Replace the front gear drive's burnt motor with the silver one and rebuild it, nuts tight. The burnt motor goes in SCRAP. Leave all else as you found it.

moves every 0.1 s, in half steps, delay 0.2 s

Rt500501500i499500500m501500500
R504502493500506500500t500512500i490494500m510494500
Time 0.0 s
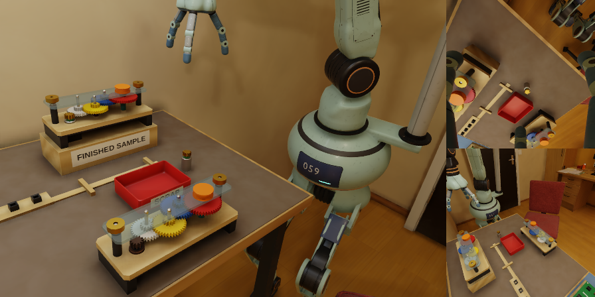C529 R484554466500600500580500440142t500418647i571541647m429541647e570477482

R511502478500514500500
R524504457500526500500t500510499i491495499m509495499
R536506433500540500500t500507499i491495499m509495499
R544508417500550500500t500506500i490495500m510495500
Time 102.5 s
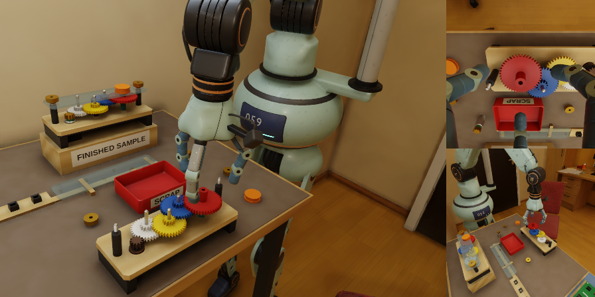C529 R498585373500600500403500476084t500450647i543525647m457525647e521464434

R499524502
R500538500t500501500i498499500m502499500
R500542500t500505499i494496499m506496499
R500536500t500501500i499500500m501500500
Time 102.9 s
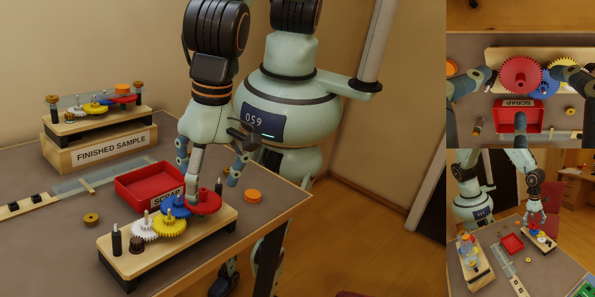C529 R498587373500600500403500476078t500453647i541523647m459524647e521466433

R500526500t500505499i494497499m506497499
R500514500t500499500i502501500m499501500
hold
hold
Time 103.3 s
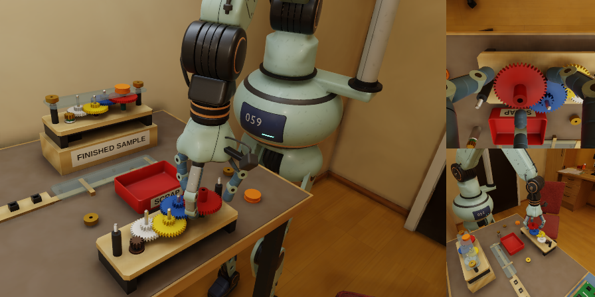C529 R498595373500600500403500476071t500456646i537522646m462522646e520470430

hold
Rt500505500i496498500m504498500
hold
R500500500500498500500t500505500
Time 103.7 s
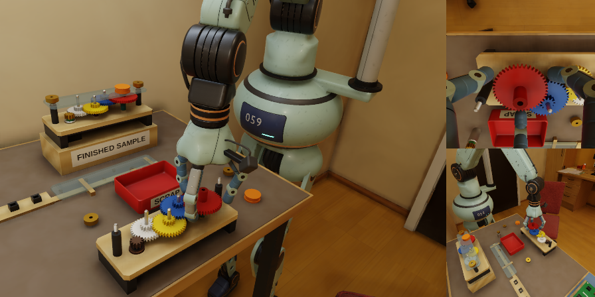C529 R498596373500600500403500476073t500455646i539522646m462522646e519470430

Rt500505500i496498500m504498500
Rt500505500i496498500m504498500
R500498500t500499500i496498500m500499500
R500484500t500504499i495496499m505496499
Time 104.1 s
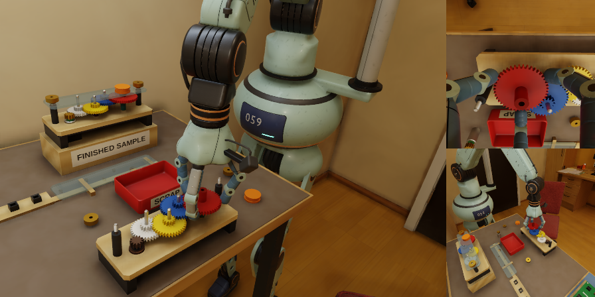C529 R498596373500600500403500475063t500461646i535520646m466520646e519470430

R500468500500502500500t500509498i489493497m512493497
R500456503t500515496i484490495m518490495
R506452508m517491495
R527462531
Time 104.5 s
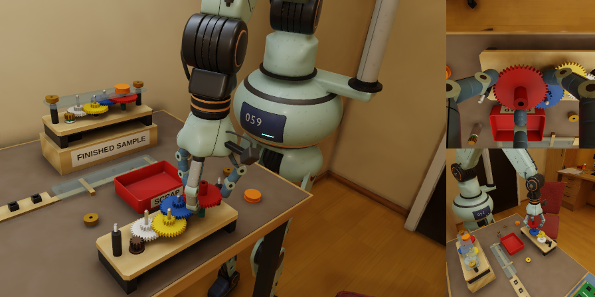C529 R498591373500600500403500476060t500462646i533519646m467519646e520468431

R551476557
R567488576
R572498582
R572510582
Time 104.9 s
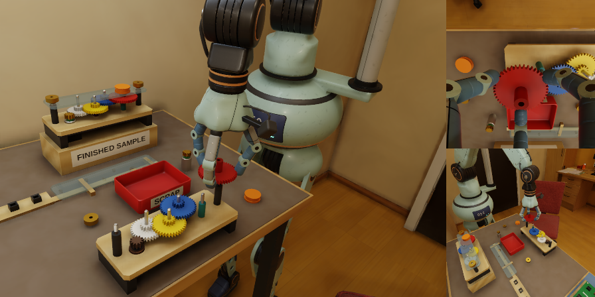C529 R506584381500600500403500476059t500463646i533519646m467519646e524459438

R572524579
R558544565
R542560549
R522568524
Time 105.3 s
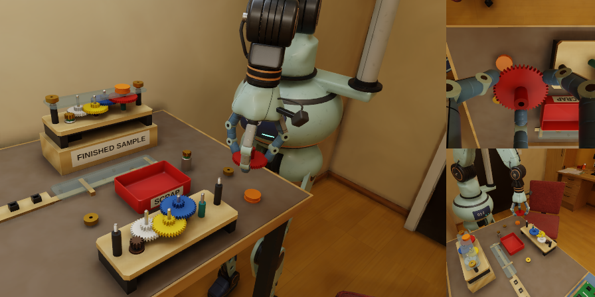C529 R521587399499600500403499476059t500463646i533519646m467519646e531451446

R505570507
R500568500
R498562499
R500546500
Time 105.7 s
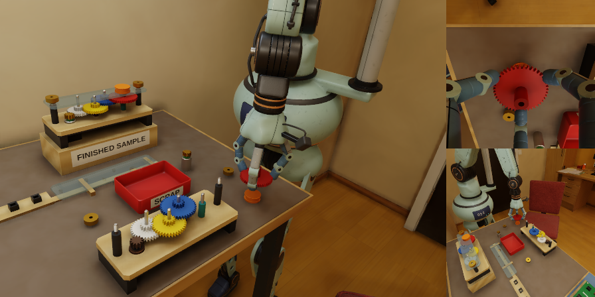C529 R525602404500600500403500476059t500463646i533519646m467519646e531457438

R500524500
R500510500
hold
hold
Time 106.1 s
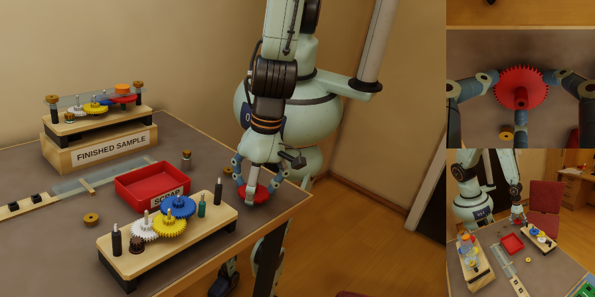C529 R525611404500600500403500476059t500463646i533519646m467519646e529465431

Rt500510498i489493497m512493497
Rt500503499i496497499m504497499
R500502500500498500500t500499500i501500500m499501500
R500498500t500497500i503502500m497502500
R500484500t500495500i504503500m496503500
R500466500500502500500t500494500i505503500m495503500
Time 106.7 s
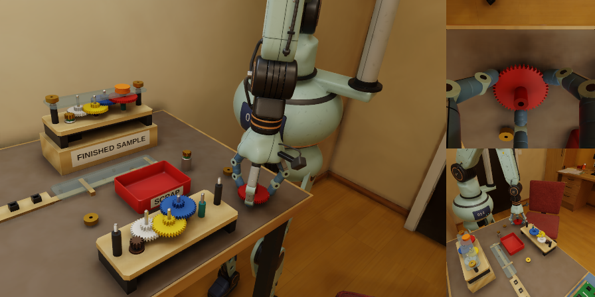C529 R525611404500600500403500476061t500462646i533519646m467519646e529465431

R500446500m496502500
R500430500
R498422499500498500500
R492422494500492500500
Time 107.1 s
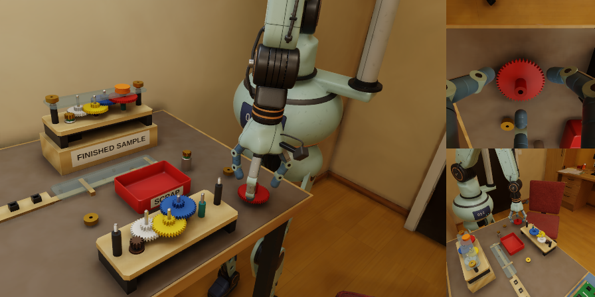C529 R525604404500600500403500476073t500456646i538522646m462522646e530460436

R468432470503474500500
R442450448503454500500
R424472432501440498500
R419490428500436500500
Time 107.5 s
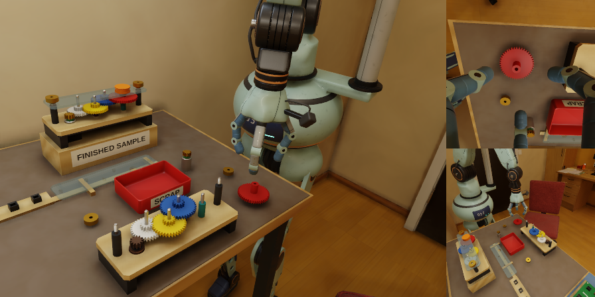C529 R522587401500600500405499467074t500455646i539523646m461523646e532451447

R419498426500434500500
R419500426500434500500
R419500428499436502500
R425502434499440502500
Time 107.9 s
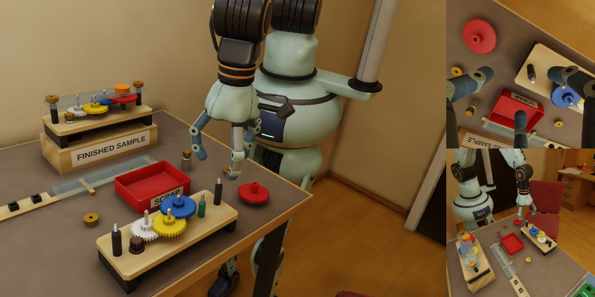C529 R505583386500600501431501428074t500455646i539523646m461523646e525456441

R445506450499454502500
R468508470499472502500
R486504488499488502500
R497502497
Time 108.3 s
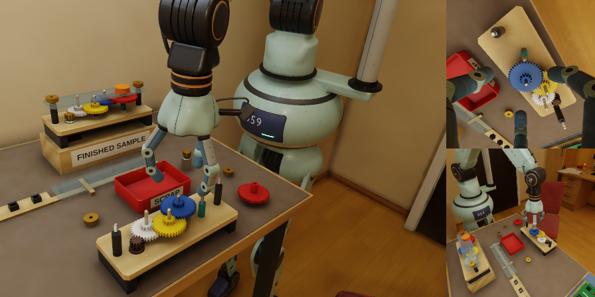C529 R490584372500600501467501406074t500455646i539523646m461523646e517467434

R500500500
hold
R500502500
R500514500t500504500i495497500m505497500
R500530500t500503500i497498500m503498500
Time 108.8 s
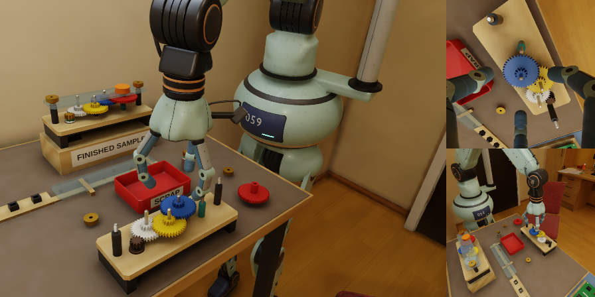C529 R488585370500600500472500404074t500455646i539523646m461523646e517468433

R500544500t500505499i494496499m506496499
R500552500t500500501i500500501m501500500
R501544498t500500501i501501501m499501501
R500530500m498501501
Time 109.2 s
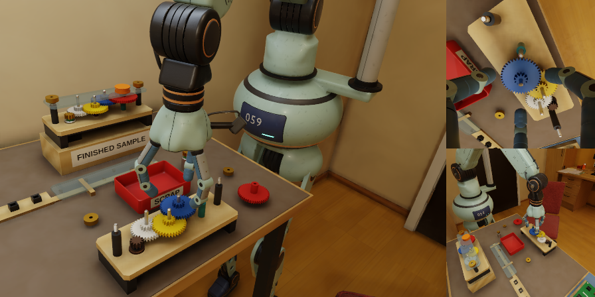C529 R488591370500600500472500404067t500458646i535520646m465520646e516471431

R500514500
hold
hold
Rt500506500i495497500m505497500
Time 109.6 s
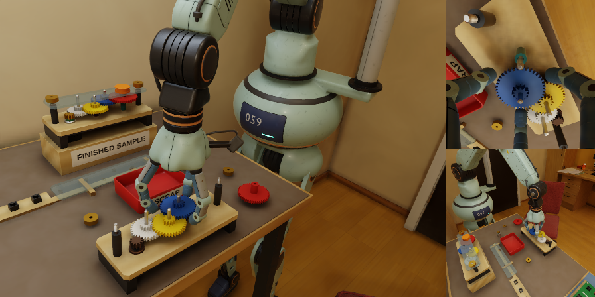C529 R488597370500600500472500404068t500458647i536521647m464521647e514475428

hold
Rt500506500
R500500500500498500500t500506500i495497500m505497500
Rt500501500i498499500m501500500
R500498500t500506498i493496498m507496498
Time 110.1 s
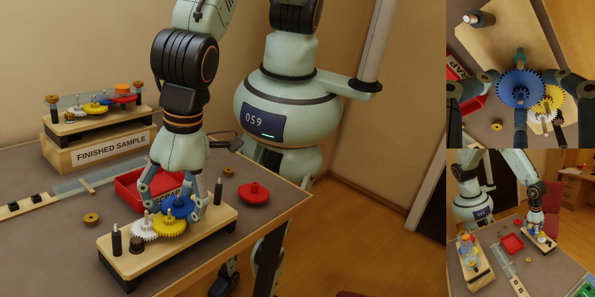C529 R488597370500600500472500404058t500464647i532519647m468519647e514475428

R500486500t500511496i487492495m513492495
R500470500500502500500t500515495i482489493m518489493
R500456500
R500450503i483490494
